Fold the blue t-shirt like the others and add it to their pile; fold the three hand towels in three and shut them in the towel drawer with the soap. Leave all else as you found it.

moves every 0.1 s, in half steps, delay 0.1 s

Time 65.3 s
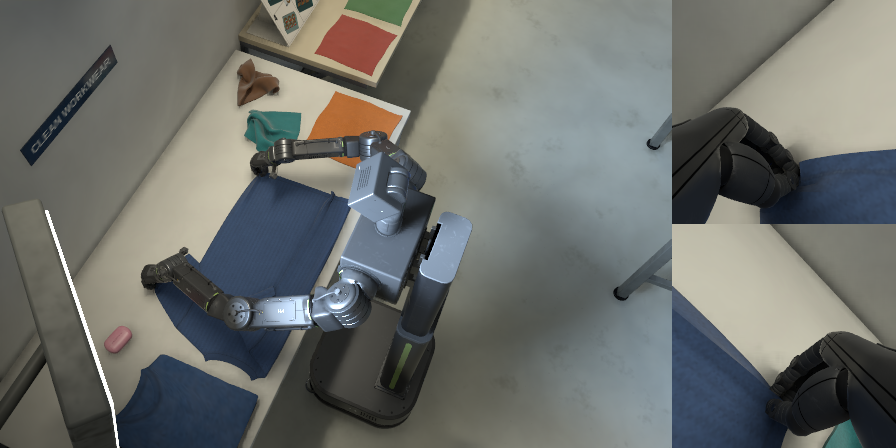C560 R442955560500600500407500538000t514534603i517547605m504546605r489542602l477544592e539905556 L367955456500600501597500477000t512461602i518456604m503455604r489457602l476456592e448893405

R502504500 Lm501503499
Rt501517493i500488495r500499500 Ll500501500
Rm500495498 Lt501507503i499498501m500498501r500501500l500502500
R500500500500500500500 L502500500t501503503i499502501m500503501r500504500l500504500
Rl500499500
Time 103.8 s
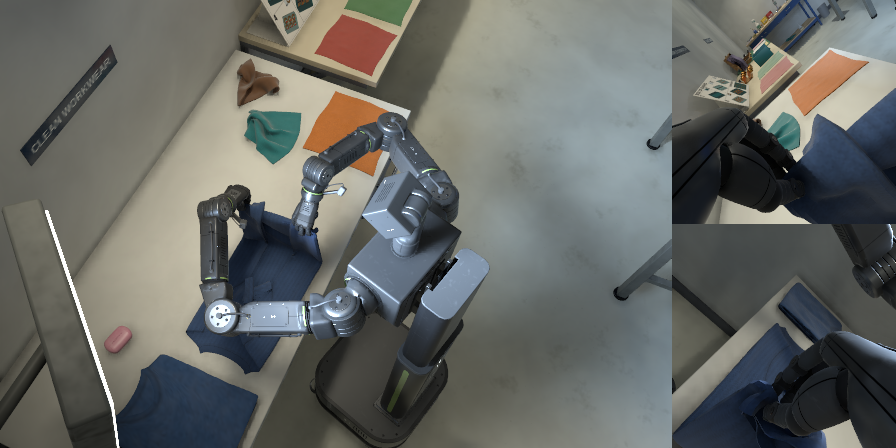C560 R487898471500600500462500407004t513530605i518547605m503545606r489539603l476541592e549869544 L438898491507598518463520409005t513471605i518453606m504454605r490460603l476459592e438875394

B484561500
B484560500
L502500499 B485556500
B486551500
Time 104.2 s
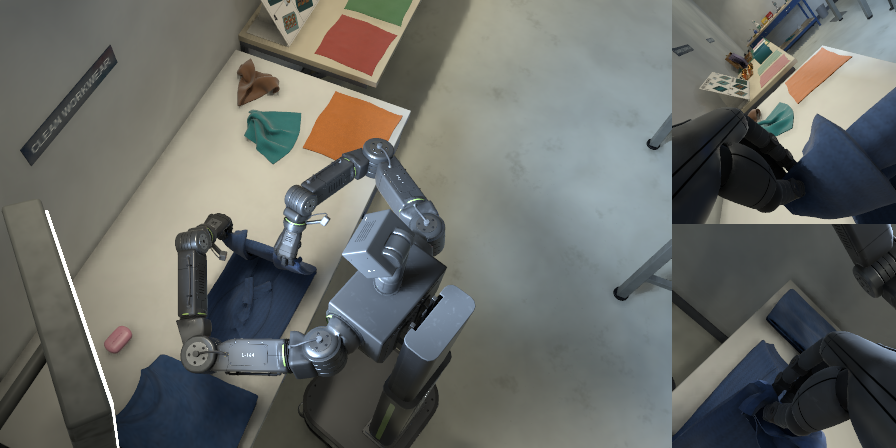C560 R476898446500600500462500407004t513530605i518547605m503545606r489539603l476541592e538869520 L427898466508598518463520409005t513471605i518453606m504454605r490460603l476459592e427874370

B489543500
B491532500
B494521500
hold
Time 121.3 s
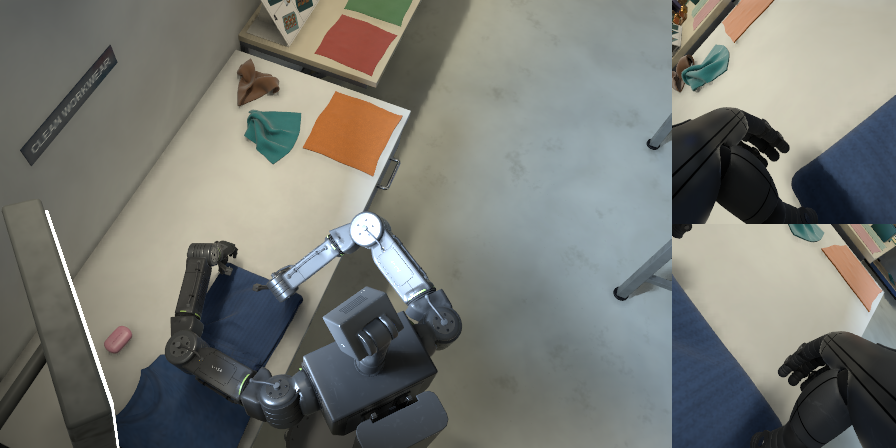C560 R471936444497599488518513598055t513506604i518573605m504573605r489573602l477574592e531853449 L424937464496599488461488409055t513494604i518427605m504427605r489427602l477425592e416884374

R503504505500510500500
hold
L503498500
R503498500
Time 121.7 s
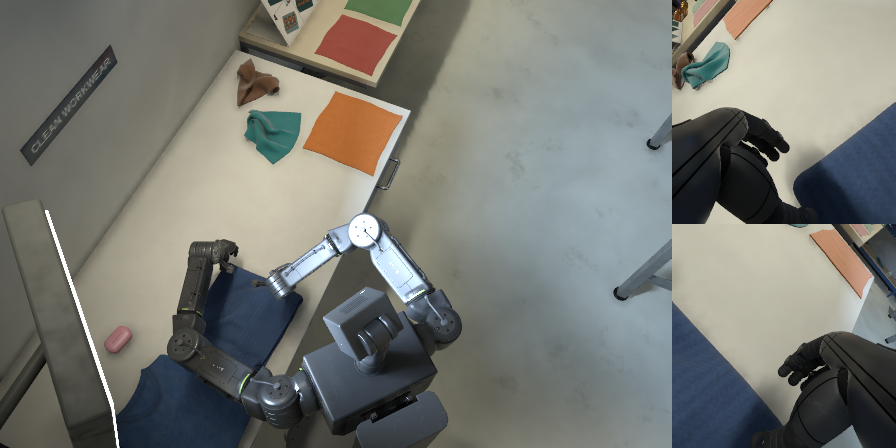C560 R472937445496599487526513596055t513506604i518573605m504573605r489573602l477574592e530853449 L425937465495599488462487408055t513494604i518427605m504427605r489427602l477425592e416884376

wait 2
R504502498t500501500m500499500r500496500l500497500 L506502499t500498500m500501500r500504500l500504500
R504506498500502500500t500507500i500497500m500498500l500497500 L508506499t500492500i500503500m500502500
R504514498499504502500t500503500i500498500r500498500l500501499 L513514500499500502500t500497500i500502500r500502500l499500500
R506522499499506502500t500504500i500498500r500499500l499501499 L519522502t500495500i500503500r500501500l499500500
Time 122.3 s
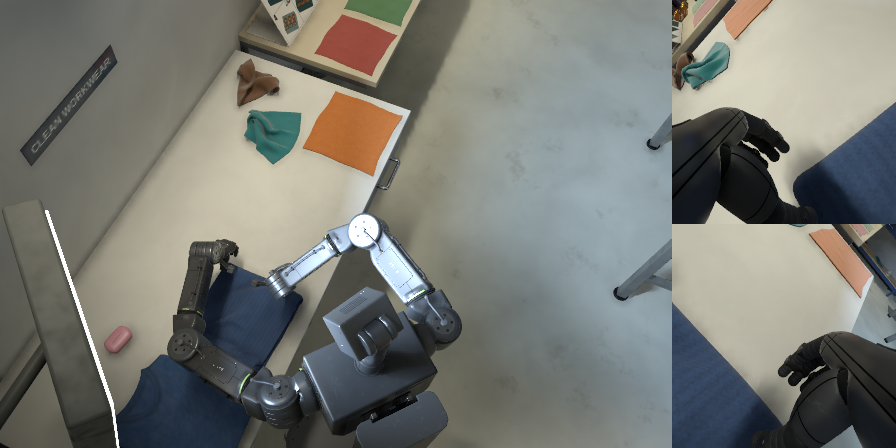C560 R472937445497599487526513596052t513507604i518572605m504572605r489571602l478570593e530854449 L425938465495599488462487408052t513492604i518428605m504428605r489430602l477429592e416884376

R506532499497506500500t501511499i499493500m500496499r500499500l499502498 L522530502496498502500t500489499i500506500m500504500l500501500
R507540501497506500500t500502500i500499500m500499500e502542501 L520536503t500499500i500501500m500501500e513510513
R504544501499506502500t500498500i500499500m500498500l499501499e502548501 L514540501t500503500i500501500m500502500e516512515
R503546500499504502500i500502500e503552500 L508542499499500502500i500499500
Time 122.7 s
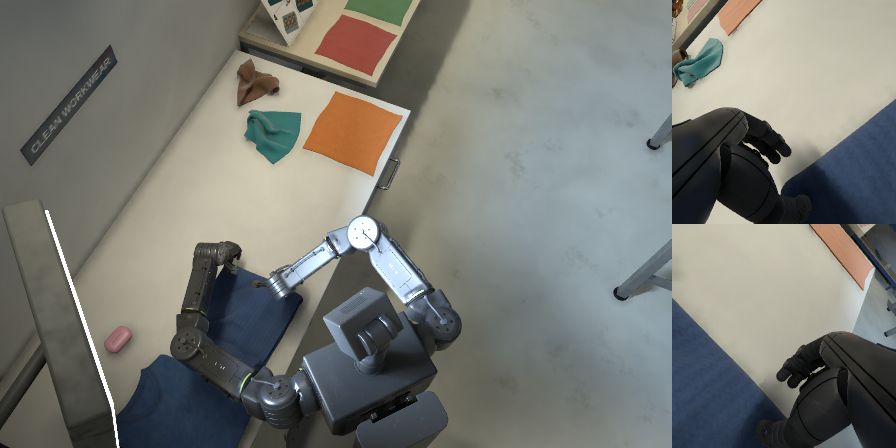C560 R472942445496599486529514595040t513516604i517567605m504569605r489569602l477570592e530857449 L428942465495599486463485408040t513484604i518433605m504431605r489431602l477429592e418886377

R501544498e498546496 L504540498
R502540497e502542497 L504538498
R502530497t500499500 L504530498
R504522498 L504520498
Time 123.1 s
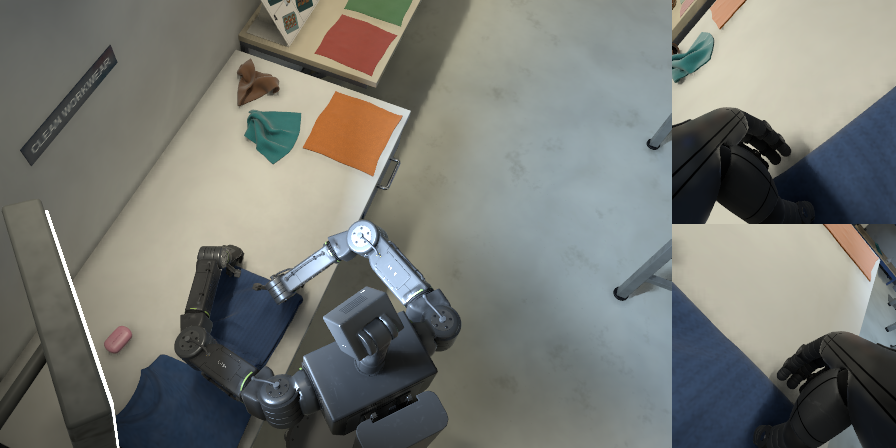C560 R472949445495599486531515594045t513511604i518569605m504569605r489569602l476571592e530865448 L428949466494599486463485408045t513489604i518432605m504431605r489431602l477429592e420888378

R504512498
hold
hold
hold
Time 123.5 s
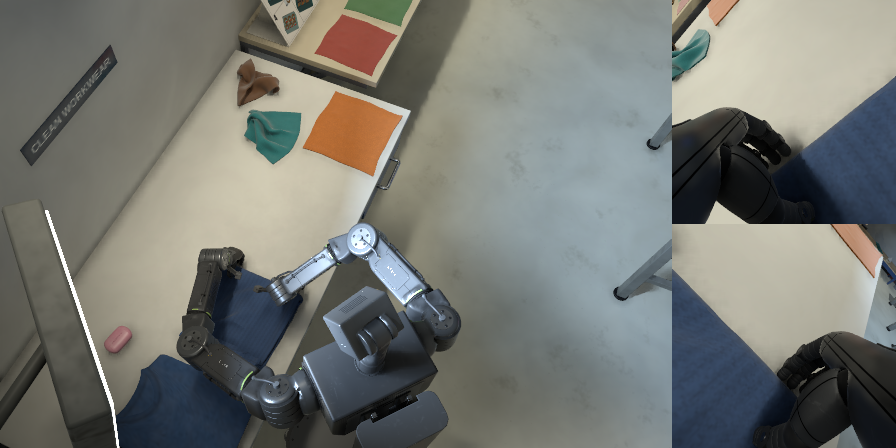C560 R472952445495599486531515594046t513510604i518569605m504568605r489569602l476571592e530867448 L428952465494599486463485408045t513489604i518432605m504431605r489431602l477429592e421889378

hold
R503500500 L504500498
R503502500 L502502497
L502504497
R502504497 L502504497
R502504497 L501504498
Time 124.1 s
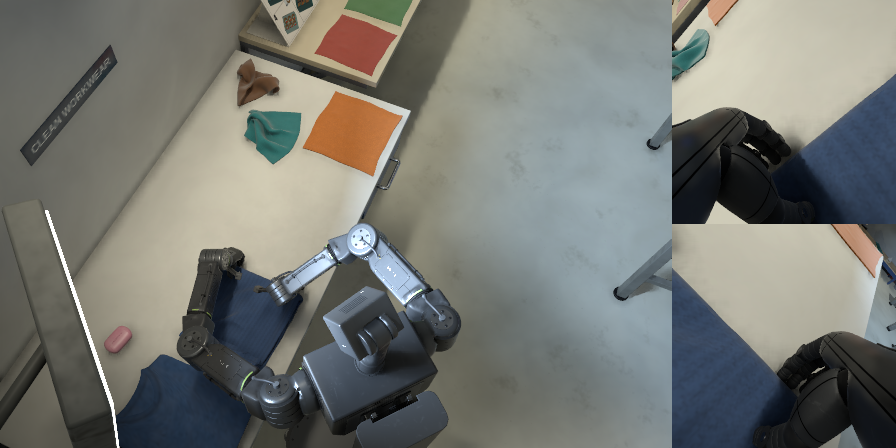C560 R472952445495599486531515594046t513510604i518569605m504568605r489569602l476571592e530868448 L429952465494599486463485408045t513489604i518432605m504431605r489431602l477429592e421889378

R502504497 L501504498
R501504498 L501504498
R501504498 L504504498
Lt500501501
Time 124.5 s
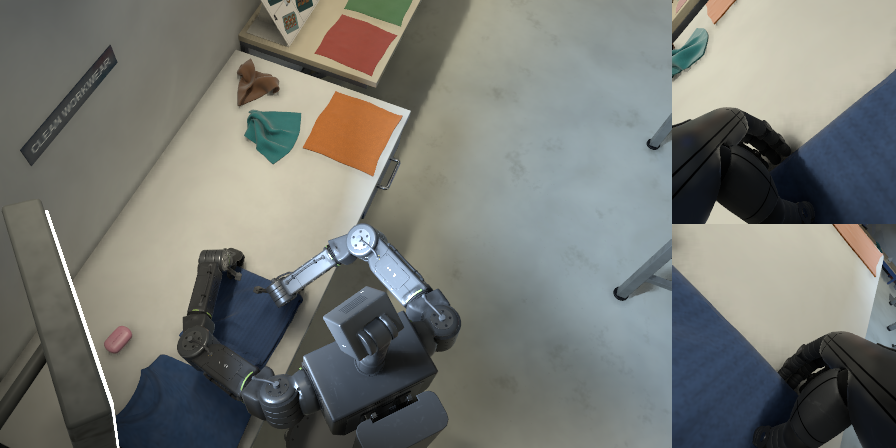C560 R472953445495599486531515594046t513510604i518569605m504568605r489569602l476571592e530868448 L428953465494599486463485408045t513489604i518432605m504431605r489431602l477429592e421890378

hold
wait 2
Rt500503500i500497500m500497500r500497500l500499500 Lt500498500i500503500m500503500r500503500l500502500
Rt500505500i500495500m500495500r500495500l500497500 Lt500496500i500505500m500505500r500505500l500504500
R504500498t500505500m500495500r500495500 Lt500496500i500505500m500505500r500505500l500504500
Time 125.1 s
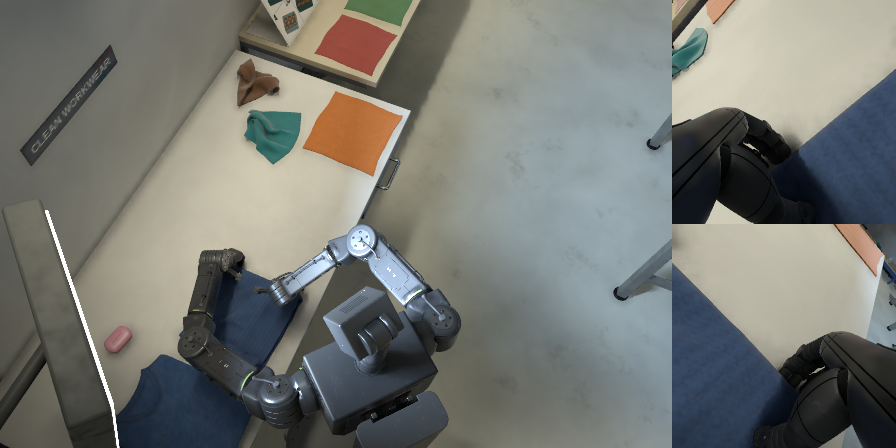C560 R472954445495599486531515594045t513511604i517568605m504568605r489569602l476570592e530869448 L429954465494599486463485408045t512490605i518432605m504432605r489431602l477430592e421890378

Rt500505500i500495500m500495500r500495500l500497499 Lt500496500i500505500m500505500r500505500l500504500
R503502500i500496500r500496500l500497500 Lt500495500m500504500r500504500l500504500
Rt500501500i500499500m499500500r500497500l500496500
Rt500508499i500496499m500498499r500494500l500492500 L501500498t500495500l500502500
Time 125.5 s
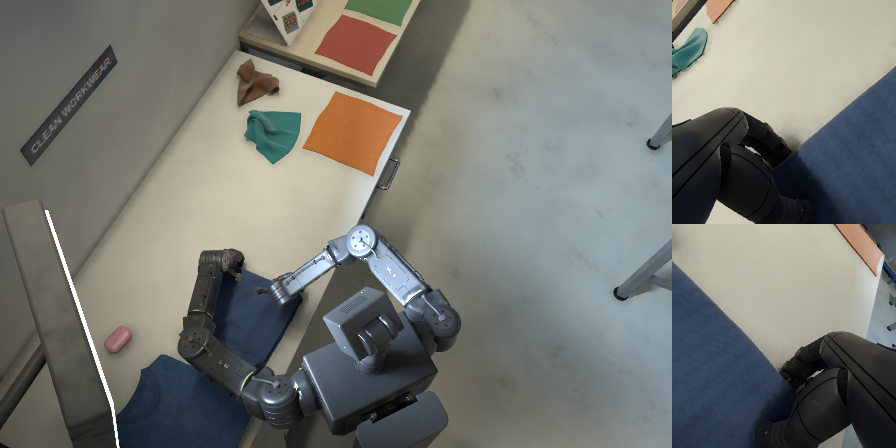C560 R472954444495599486531515594035t513514605i517562605m504562605r489562602l476566592e530869448 L429954465494599486463485408036t512487605i518438605m504438605r489438602l477435592e421890378

Rt501517497i500492498m500496499 Lt501491498i500504499m500502499r500506500l500507500
Rt502522495i500489498m500494499 Lt502483496i500509498m500505499r500507500
Rt502519495i500491498m500494499r500497500l501497500 Lt502479495i500511498m500506499l500506500
Rt501509497i500494499r500496500l500496500 Lt501486497i500507499r500503500
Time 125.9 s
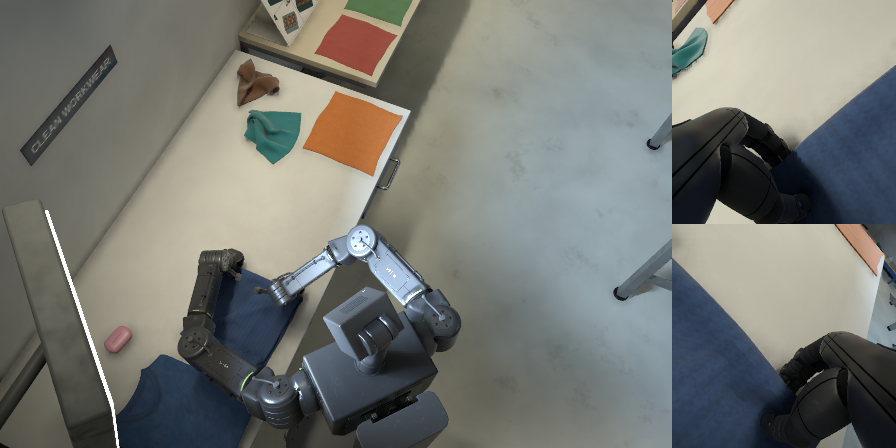C560 R472954444495599486531515594020t513525603i518556604m503558604r489557602l476558592e530869448 L428954465494599486463485408026t513480604i518442604m504441604r489443603l477442592e421890378

Rt499501500i500497500m500497500r500495500l500495500 Lt500494499r500504500l500503500
Rt499498502i500499501m500499501 Lt499500500i500502500m500502500r500505500l500504500
Rt499497502r500497500 L503500500t499502501i500501501
Rm500499500r500497500l500497500 Lt499503501m500501501l500503500
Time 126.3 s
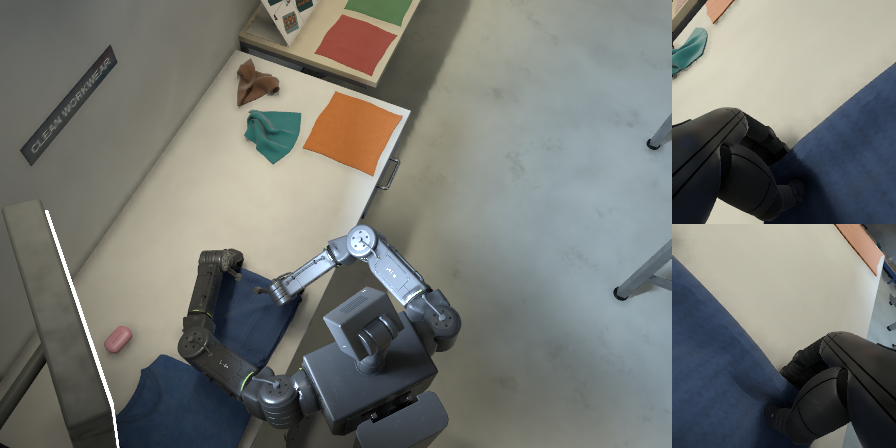C560 R472954445495599486531515594013t514529602i518553605m503554604r489553602l476554592e530869448 L428954465494599486463485408013t514472602i518447604m504445604r489447603l477446592e421890378

R502502497t499498501m500498500r500496500 Lr500502499
Rt499498501l500497500 Lr500503499l500502500
Lm500501500l500502500
Rt499498500 Lt500502501
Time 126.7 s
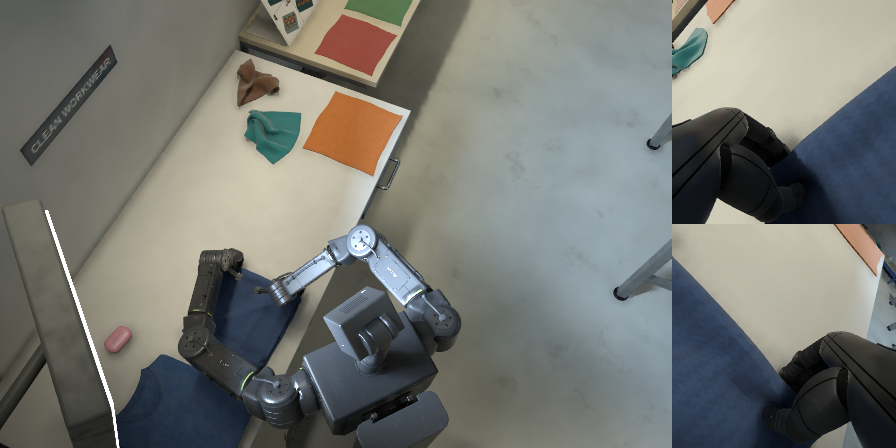C560 R472954445495599486531515594014t514527604i518553605m503553605r489549603l476550592e530869448 L429954465494599486463485408014t513474603i518448605m504446605r489451602l477450592e421890379

Rr500498499
hold
Ri500499500
Rt499501500i500498500m500499500 Lt500499500i500502500m500501500l500501500
Rt500507499i500495499m500497500 Lt500494499i500504499m500502500
Rt500512497i500492498m500496499 Lt500493498m500503499r500501500
Rt500510497i500494498l500499500 Lt500495499i500503499r500502500l500501500
Rt500506498i500496499r500498500l500498500 Lt500497500m500501500
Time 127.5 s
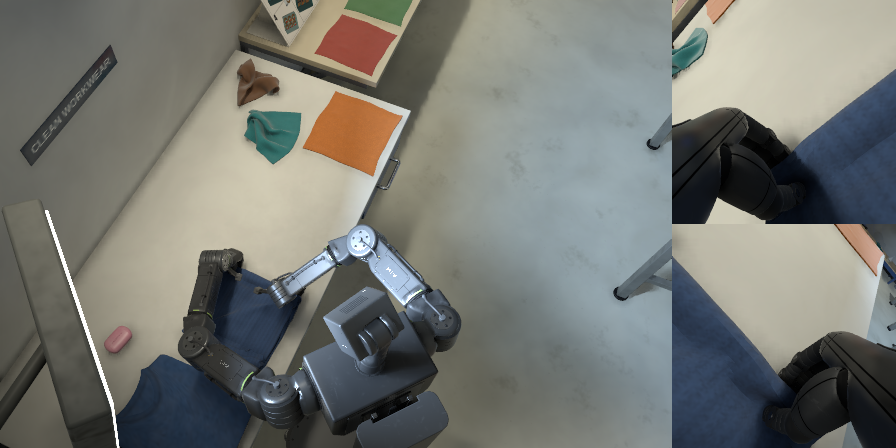C560 R472954444495599486531515594010t514528603i518551605m503551605r489548602l476550592e530869448 L429954465494599486463485408011t513473604i518450605m504449605r489452602l477451592e421890379

R502500501t499503500i500498500m500499500 Lt500499500i500501500
Rt499501500 Lt500499500
Rt499501500i500498500 Lt500499500r501502500l500501500
Rr501498500l500499500 Lt499500500
Rt499501500
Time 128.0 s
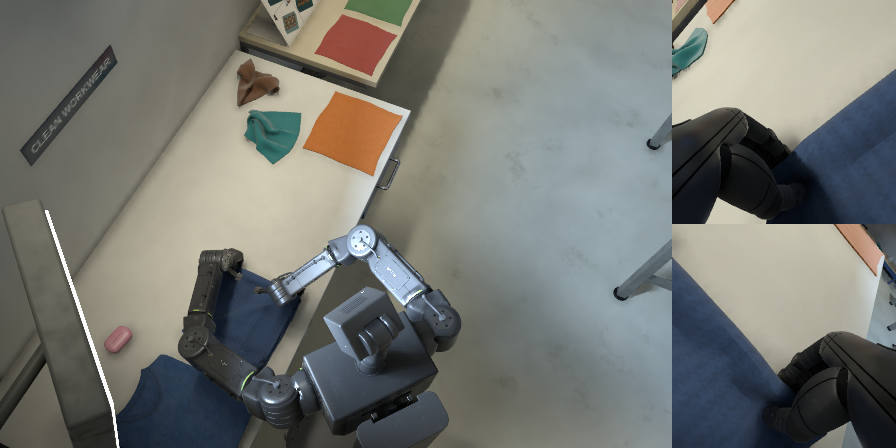C560 R472954445495599486531515594011t513527604i518551605m503550605r489547602l476548592e530869448 L429954465494599486463485408012t513474604i518449605m504449605r489453602l477452592e422890379

hold
Rt499501500i500499499
Rt499501500
Ri500499500
Rt500505499i500497500m500499500 Lt500496499i500503499m500501499
Rt500512497i499493498m500497499 Lt501489497i500506498m500503499
Rt501519493i499489496m500494498 Lt501482494i499510497m500505498
Rt501520493i499488496r500498500l501499500 Lt501481493
Rt501519492m501495498 Li499509497m500504499
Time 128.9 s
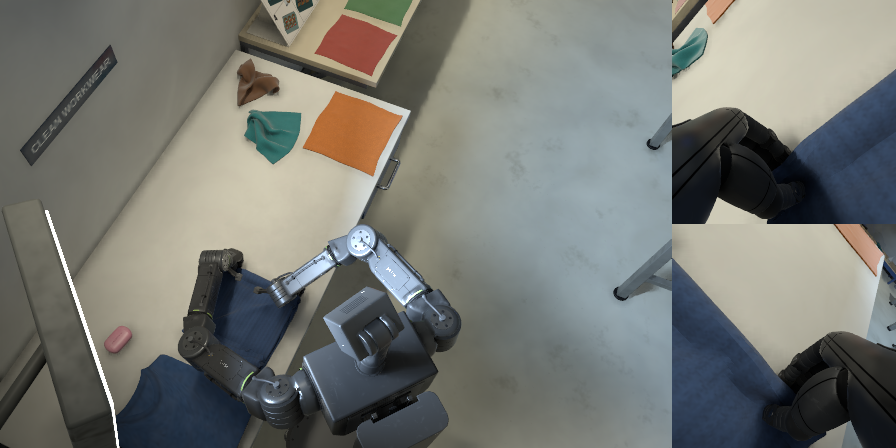C560 R472954445495599486531515594008t514529604i517550605m503549605r490546603l476547592e530869448 L429954465494599486463485408008t513471603i518451605m504451604r490454602l477453592e421890379

R503502500m501495498l500498500 Lt502483494i500510497m500505499r500502500l500501500
Rt501518493i500488496r500497499 Li500510496
L501500498t502483493i500511496m500505498r500503499l500502500
Rm500494498 Lt502482493i499512496m500506498r500504499l500502500
R503500500t501519492r500497499l500499500 Ll500502500
Ri499488495
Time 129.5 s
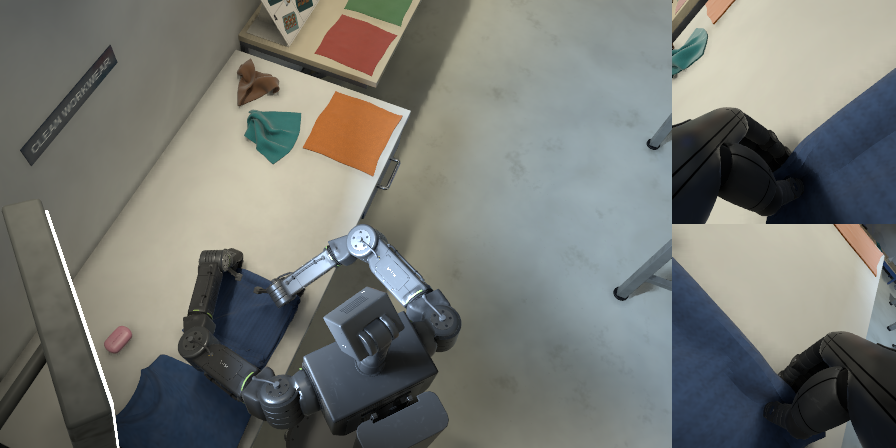C560 R472953445495599486531515594006t514530604i518549606m503548605r489545603l476545592e530869448 L429954465494599486463485408005t513470604i517452605m503453605r489455603l477455592e421890379

Lt502481493m500506498l500501500
Li500512495r500503499l500501500
Lt502480492
Li499513495m501506497l500501500
Lr501503499
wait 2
R501498498 L501498498
R501492498e498494499 L501490498e503492502
R501478498e498480499 L501478498e503480502
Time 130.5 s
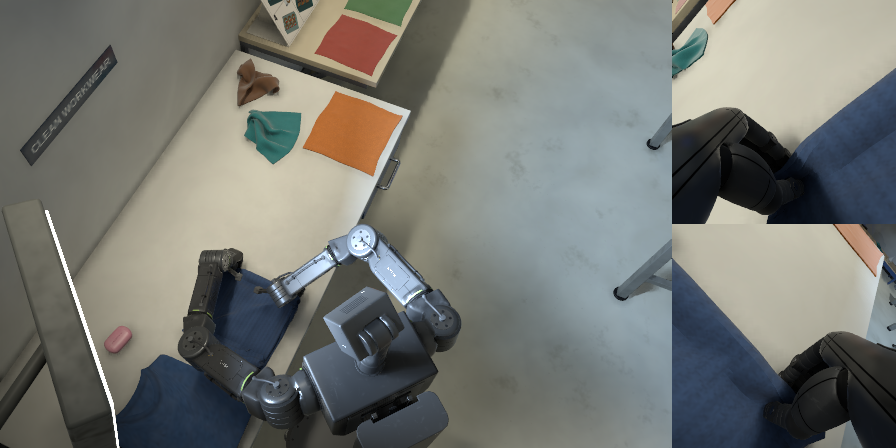C560 R472953445495599486531515594005t514530604i518549605m503548605r489544603l476544592e530868448 L429954465494599486463485408004t513470604i517453605m504453605r489456603l476457592e421890379

R501464498e498466499 L501464498e503464502
R504448498e500452500 L501448498e502452504
R504434498e502442501 L504434498e500442503
R504428498e503436502 L504428498e500438503
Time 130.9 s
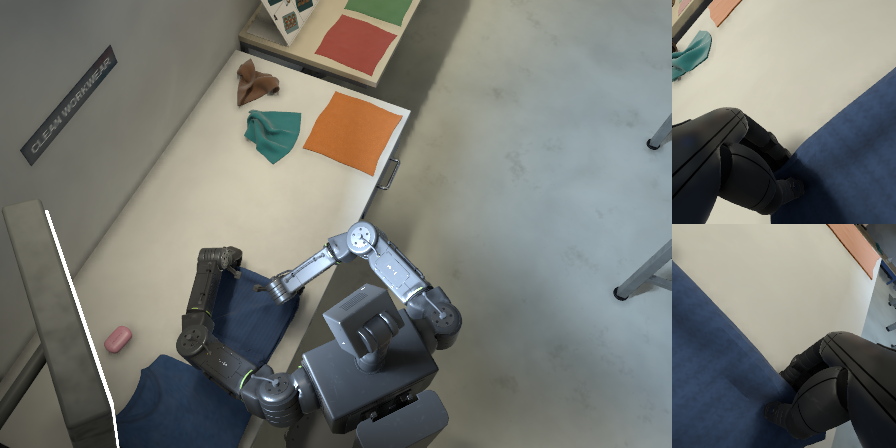C560 R472949445495599486531515594005t514530604i518548605m503547605r489544603l476544592e530864448 L428949465494599486463485408004t513470604i517453605m504454605r490457603l476457592e421885378

R503430500e502436501 L504428498e500436503
R503434500e500438500 L501432498e502438504
R503438500e500440500 L501436498e503440505
R503438500e500442500 L501438498e503440505
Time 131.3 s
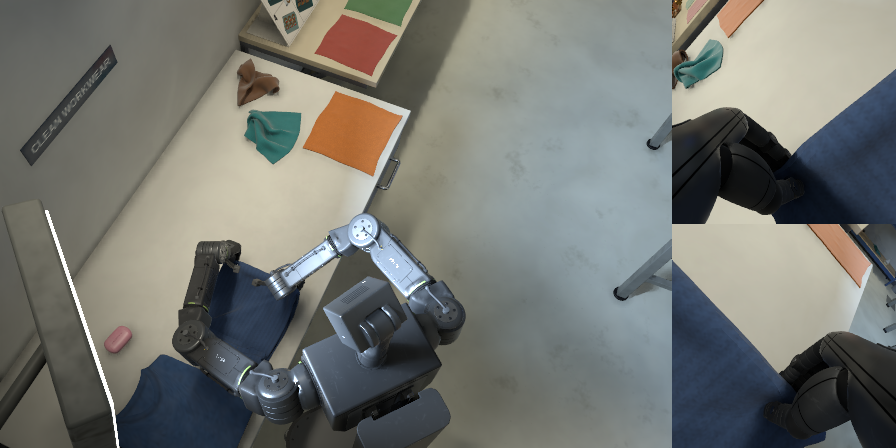C560 R472938445495599486531515594005t514530604i518548605m503547605r489544603l476544592e530854448 L429938465494599486463485408004t513470604i517453605m504454605r490457603l476457592e421875378

R503438500e500442500 L503438500e503442505
R503442500e498446499 L504442498e503444505
R503442500e498446499 L504442498e503444505
R501442498e498446499 L504442498e503444505
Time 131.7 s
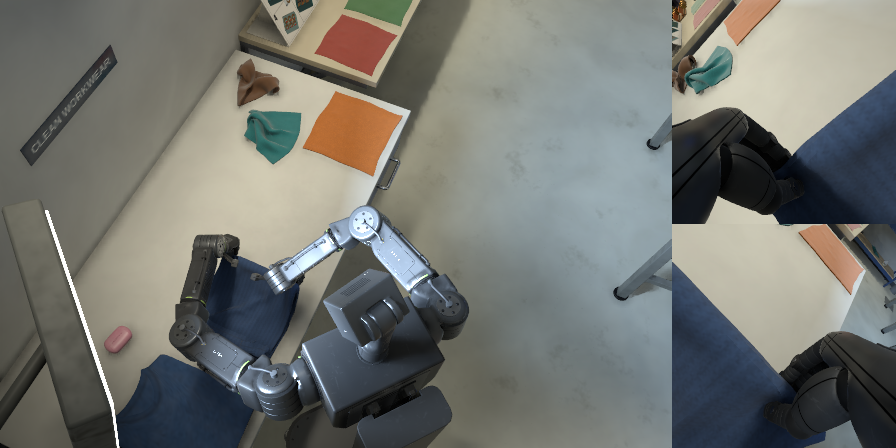C560 R472928445495599486531515594005t514530604i518548605m503547605r489544603l476544592e530844448 L428929465494599486463485408004t513470604i517453605m504454605r490457603l476457592e421866378

R501442498e498446499 L501442498e503444505
R503444500e498446499 L501442498e503446505
R503444500e500446500 L501442498e503446505
R503444500e500448500 L504444498e503446505
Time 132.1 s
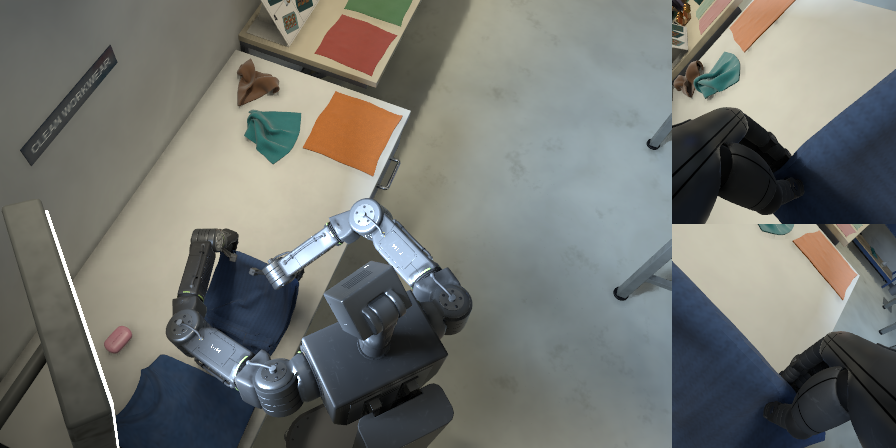C560 R472920445495599486531515594005t514530604i518548605m503547605r489544603l476544592e530835448 L428920465494599486463485408004t513470604i517453605m504454605r490457603l476457592e421857378

R504446498e500448500 L504446498e503446505
R504446498e500448500 L504446498e503448505
R504452498e498452499 L504450498e506450505
R503460500e498458496 L504460498e509456507
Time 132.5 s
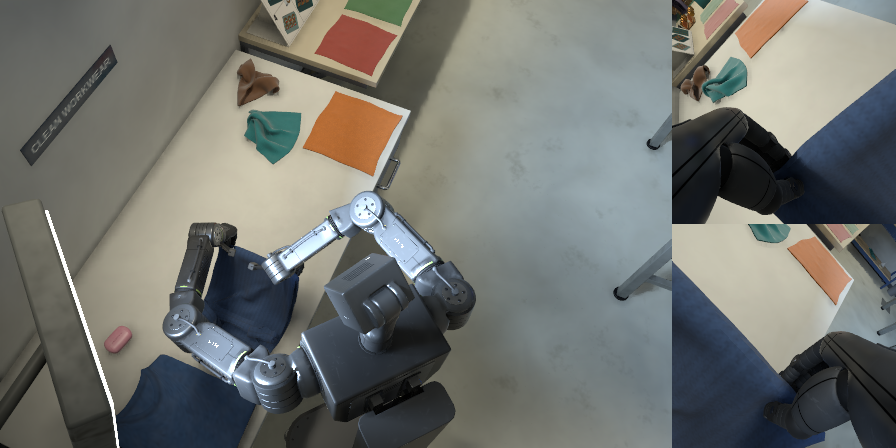C560 R472911445495599486531515594005t514530604i518548605m503547605r489544603l476544592e530827448 L428912465494599486463485408004t513470604i517453605m504454605r490457603l476457592e421849378

R503474500 L504474498e509470507
hold
L503492500
hold
